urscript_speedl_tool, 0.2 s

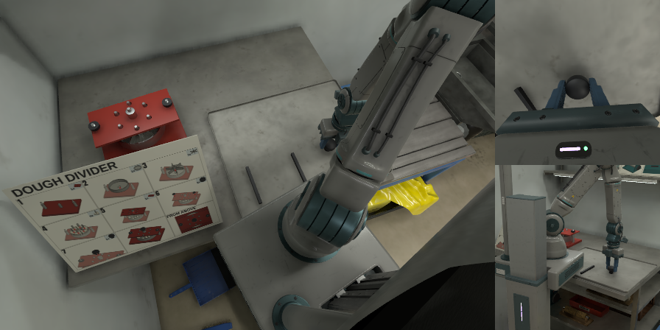R 289 772 451, 0 100 0, 99 0 12, 40. Base. Camera 809, 2 90 43, 100 -2 0

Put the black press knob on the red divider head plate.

speedl(in_tool([0.003, 0.003, -0.131, 0.00, 0.00, 0.00]), a=5)
rq_move(184)
set_base([0.000, 0.000, 0.00])
